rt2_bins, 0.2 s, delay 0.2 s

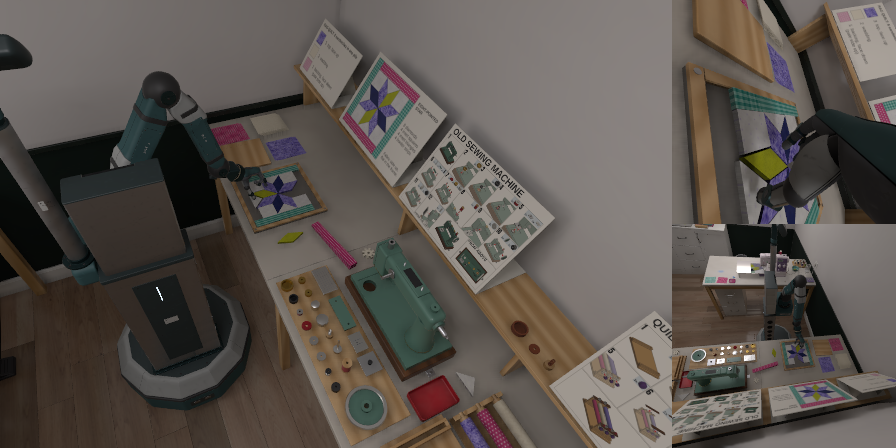R 149 -441 45, -24 -28 -93, 57 -81 10, 40, tips 15 9 125, 15 85 126, 6 43 74. Base. Camera -1041 -127 1247, 57 -32 -75, -42 -90 7

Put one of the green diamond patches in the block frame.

0 126 133 127 130 114 113 147 128 128 128 128 128 128 128 128 128 128 128 128
